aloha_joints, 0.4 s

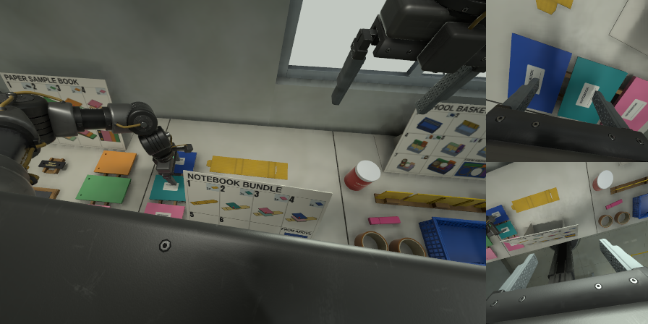R joints 133 27 -84 128 -84 45 -164, 355 -154 573, 0 0 -100, 0 -100 0, 110. L joints 61 47 -99 100 -64 -24 59, 414 326 65, -1 0 -100, -99 -16 1, 95. Torso joints 866. Base. Head 9 62. Camera 114 10 783, 47 7 -88, 15 -99 0
[1.072, 0.812, -1.722, 1.749, -1.110, -0.417, 1.031, 0.86, 2.315, 0.466, -1.472, 2.235, -1.459, 0.785, -2.862, 1.00, 0.866, 0.000, 0.000, 0.000, 0.149, 1.081]

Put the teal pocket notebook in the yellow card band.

[1.051, 0.836, -1.728, 1.785, -1.092, -0.443, 1.016, 1.00, 2.316, 0.465, -1.470, 2.237, -1.458, 0.787, -2.857, 1.00, 0.866, 0.000, 0.000, 0.000, 0.149, 1.081]
